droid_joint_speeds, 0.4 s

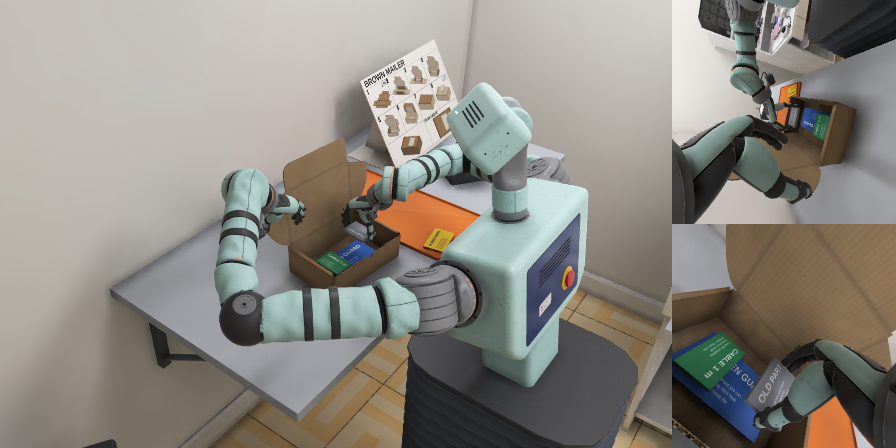R joints 71 46 -59 125 84 -127 133, 474 -92 91, 2 -1 -100, 99 -11 2, 65, tips 12 -2 104, 18 75 105, 3 76 105. L joints 75 66 -45 103 137 -79 -49, 514 134 216, 40 -20 -89, 39 92 -3, 57, tips 12 -4 104, 18 -74 105, 4 -74 105. Torso joints 205. Base. Camera -336 1014 1098, 50 -63 -59, -78 -62 0

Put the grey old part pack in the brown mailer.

[-0.29, -0.10, -0.13, -0.12, -0.54, 0.27, -0.19, 0.38, 0.000, 0.000, 0.000, 0.000, 0.000, 0.000, 0.000, 0.000, 0.000, 0.00, 0.00, 0.00, 0.00, 0.00, 0.00, 0.00, 0.29, 0.000, 0.000, 0.000, 0.000, 0.000, 0.000, 0.000, 0.000, 0.000, 0.000, 0.000, 0.000, 0.000]
